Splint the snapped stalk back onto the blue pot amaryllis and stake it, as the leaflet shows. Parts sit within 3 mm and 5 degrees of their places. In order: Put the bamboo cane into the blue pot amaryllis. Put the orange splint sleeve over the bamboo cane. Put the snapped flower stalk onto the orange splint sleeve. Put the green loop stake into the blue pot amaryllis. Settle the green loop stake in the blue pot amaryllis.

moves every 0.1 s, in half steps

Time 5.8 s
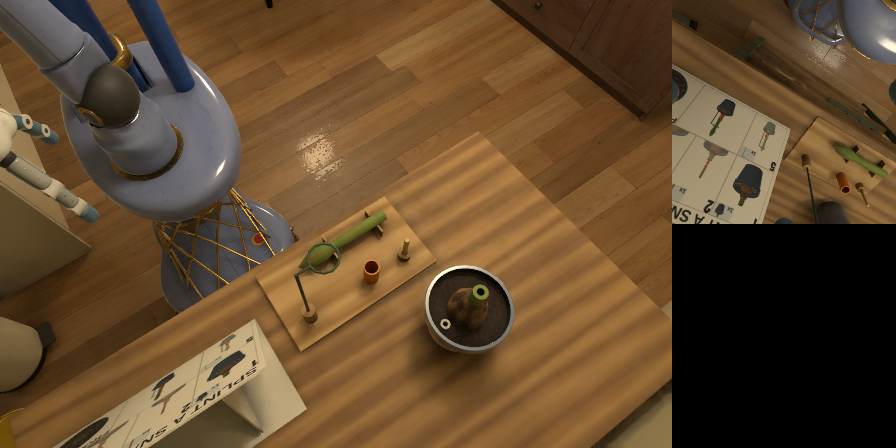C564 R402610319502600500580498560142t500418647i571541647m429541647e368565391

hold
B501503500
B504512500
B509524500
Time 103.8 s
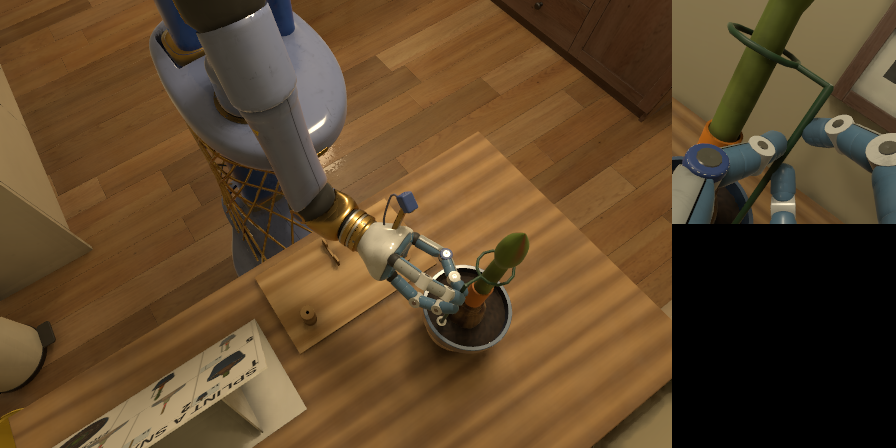C564 R532647294579502439439499421019t500493646i521510646m480511647e466568351

hold
R500502500
hold
R500502500
hold
R500500500
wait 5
Rt500494499i506503500m494504500
Ri505503499m495503499
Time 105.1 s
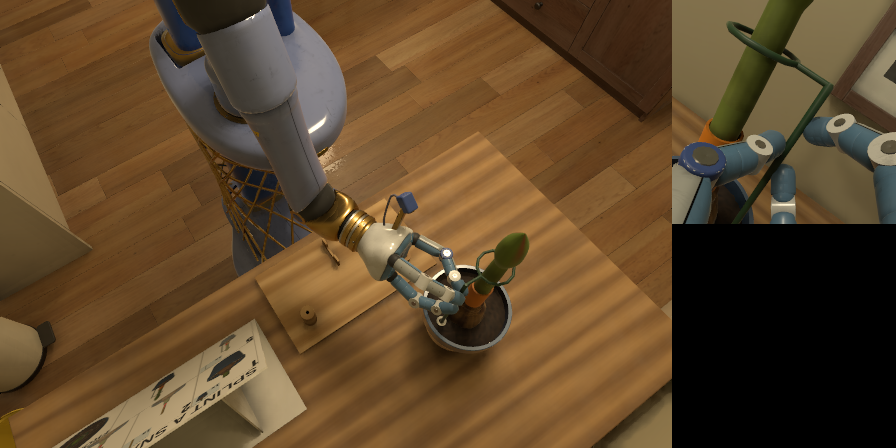C564 R532647294579502439439499421024t500491646i523511646m478512647e466568351

Rt500494499
Rt500492501i506504500m494503500
Rt500495501i507505501m493504500
Ri506505501m493505500
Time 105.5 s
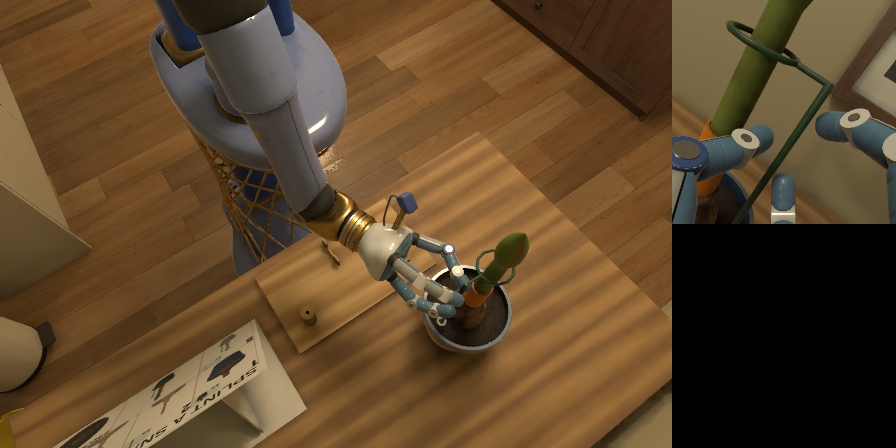C564 R532647294579502439439499421040t500483646i530516646m471516647e466568351

hold
hold
hold
hold
R494500505
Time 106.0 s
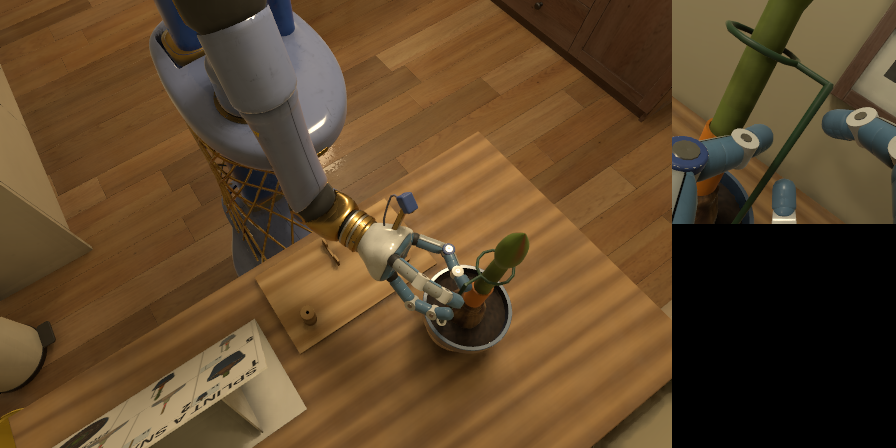C564 R531647294579502439439499421045t500483646i532518647m468519647e466568351

R486500511
R476498519
R468498522
R465498524
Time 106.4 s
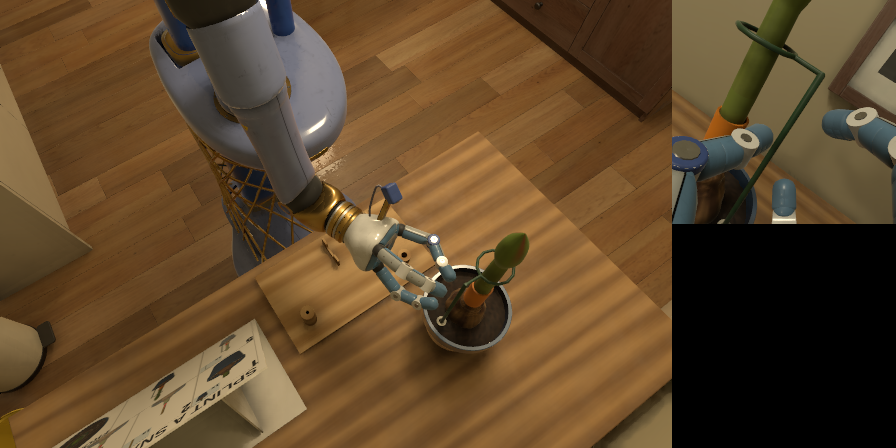C564 R526647298579502439439499421045t500483646i532518647m468519647e464567351

R467498523
R474500519
R482500513
hold
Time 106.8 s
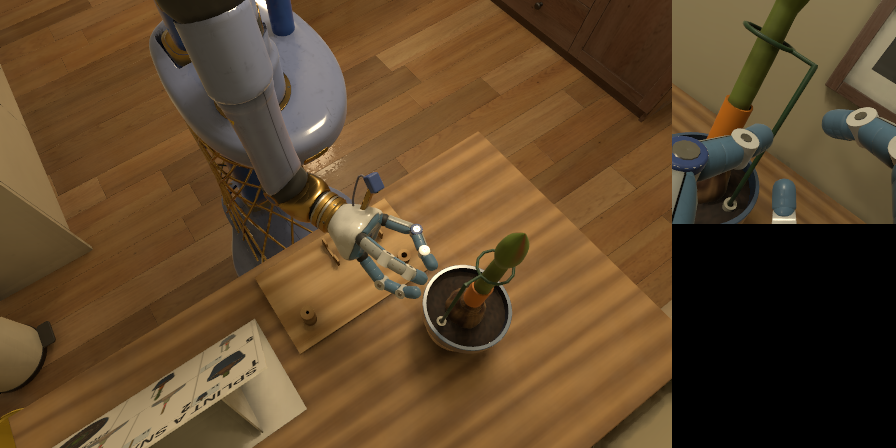C564 R521647302579502439439499421045t500483646i532518647m468519647e461566352

R498500501
hold
hold
R496498502t500487500i494497500m506496500
R492498506t500481500i499500500m501499500
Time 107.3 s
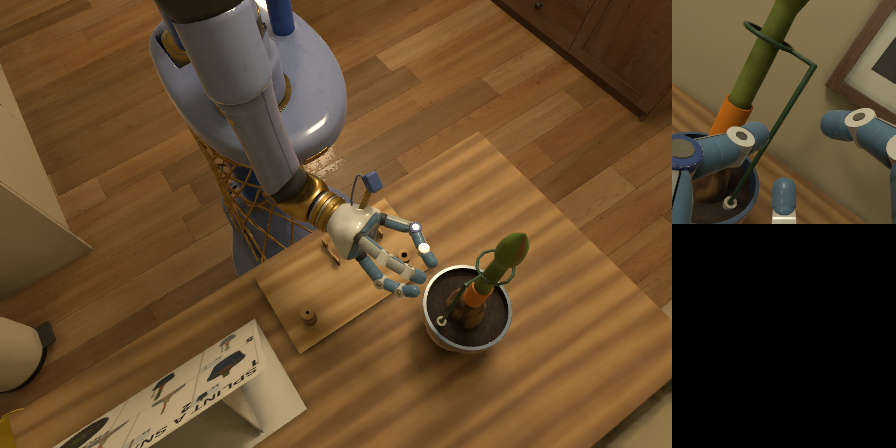C564 R520647302579502439439499421046t500476647i530517647m470517647e461566352

R485496510t500479500i505503500m495503500
R478492511t500481500i511507500m488507500
R476488510t500482500i514508500m485509500
R478486509t500483500i515509500m484509500
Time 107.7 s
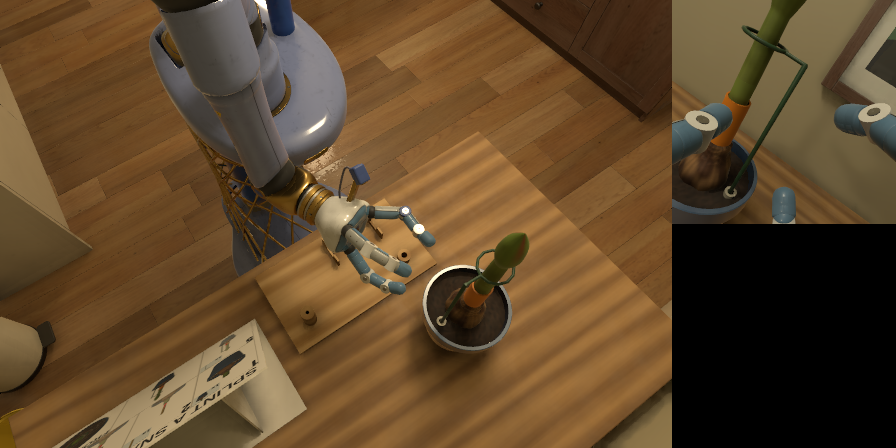C564 R515645304579502439439499421082t500450647i542524647m458524647e459564353

R476484505t500484500i515509500m485509500
R475482503
R478480504
R480482505
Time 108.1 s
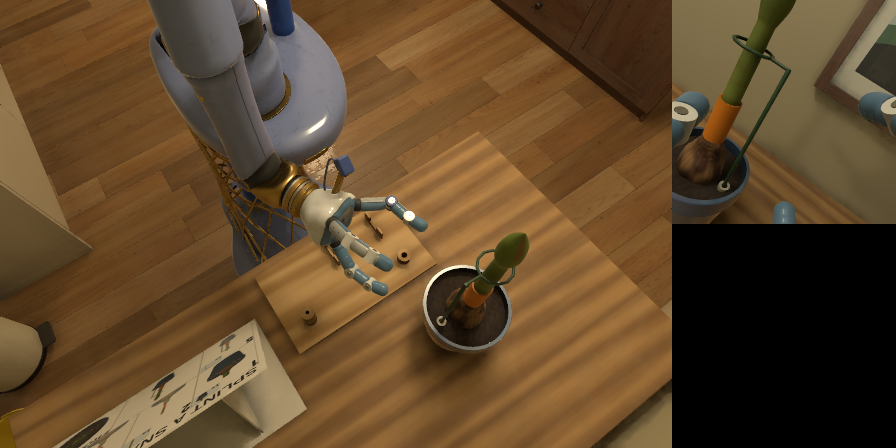C564 R510641305579502439439499421109t500438647i554531647m446531647e456560357

R483486502
R489492501
hold
hold
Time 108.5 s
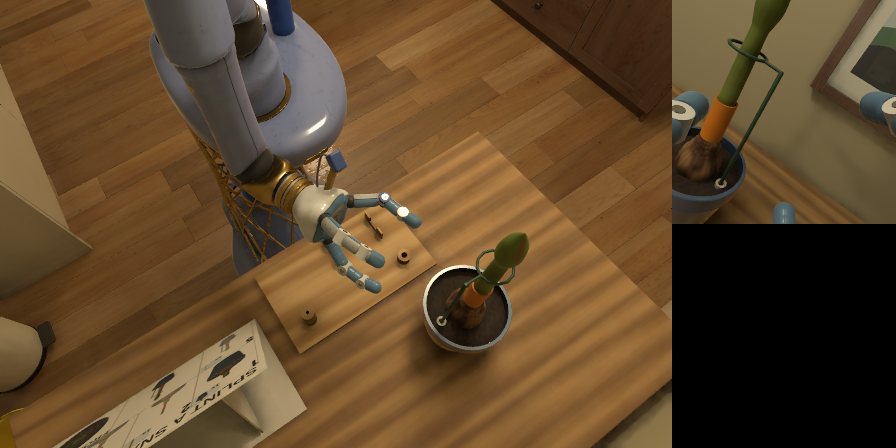C564 R508639306579502439439499421109t500438647i554532647m446532647e454558359

hold
hold
hold
hold
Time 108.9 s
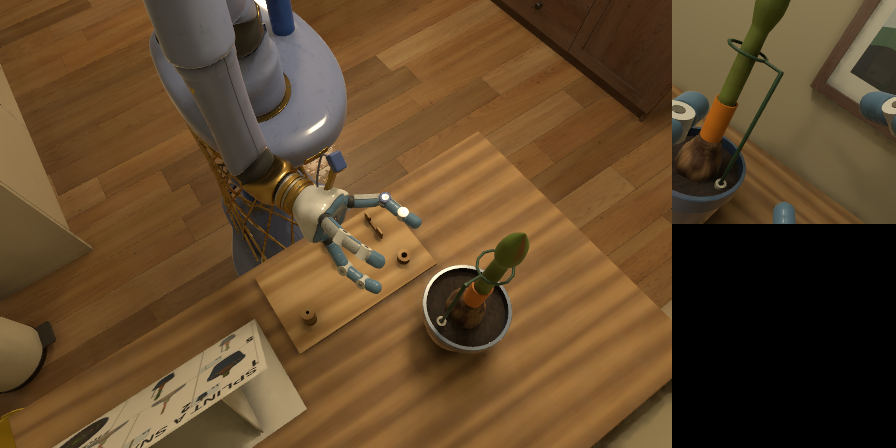C564 R508639306579502439439499421109t500438647i554532647m446532647e454558359

hold
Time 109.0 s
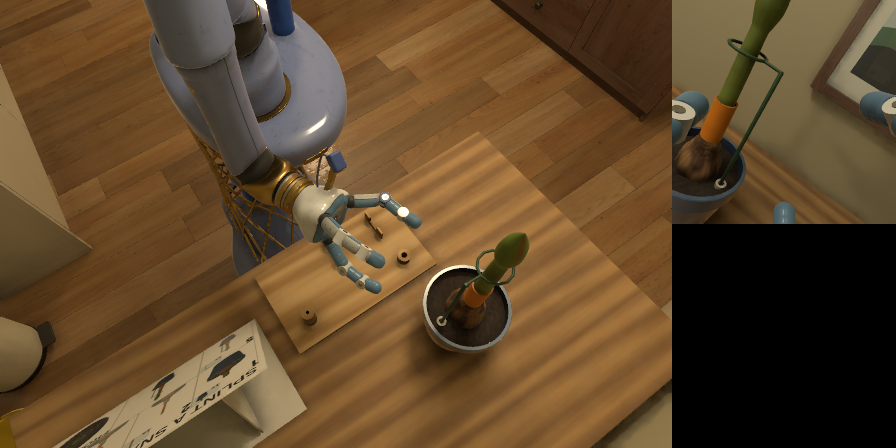C564 R508639306579502439439499421109t500438647i554532647m446532647e454558359

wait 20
R500498500
done
